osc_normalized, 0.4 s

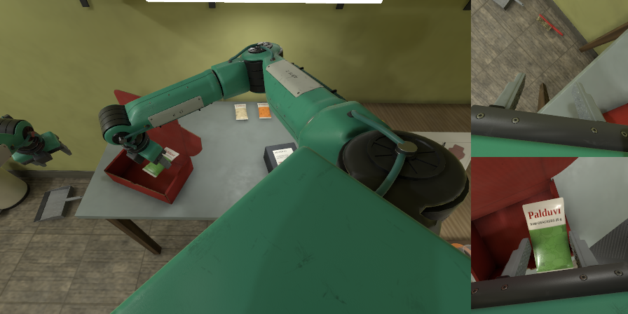R 561 -144 171, 6 -24 -97, -97 -25 1, 57. L 848 103 130, 37 -4 -93, -11 -99 0, 70. Base. Head -43 54. Camera 111 -50 731, 42 -40 -81, -69 -73 0

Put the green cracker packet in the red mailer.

[0.277, 0.047, -0.519, -0.004, 0.010, 0.235, 0.01, 0.000, 0.000, 0.000, 0.000, 0.000, 0.000, -0.27, 0.000, 0.000, 0.000, 0.000, 0.000]
